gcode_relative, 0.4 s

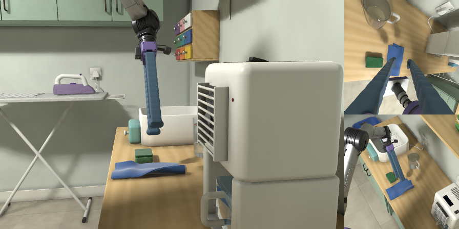R 360 -635 157, -48 -2 -88, -88 -5 48, 58. Camera -682 -554 357, 98 -13 -16, -14 -99 -1

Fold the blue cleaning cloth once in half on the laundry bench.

G91 G1 X-46.8 Y-55.7 Z-38.2 A1.0 B-15.0 C-3.4 S58.0
